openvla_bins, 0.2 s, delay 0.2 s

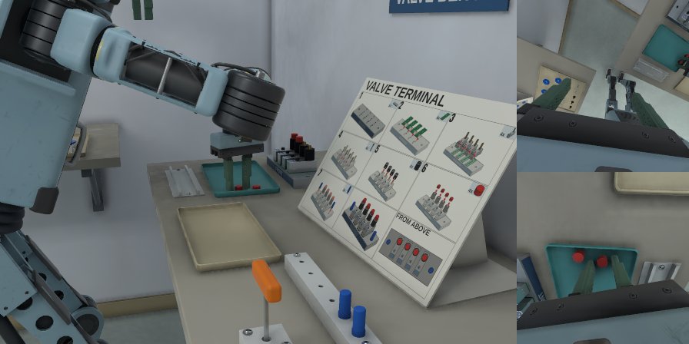R -46 28 1198, 1 96 28, -87 14 -48, 31. L -312 -424 1430, 1 96 28, 44 25 -86, 110. Base. Camera 381, -1 -96 -28

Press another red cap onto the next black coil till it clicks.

128 128 128 128 128 128 21 128 128 128 128 128 128 255 128 128 128
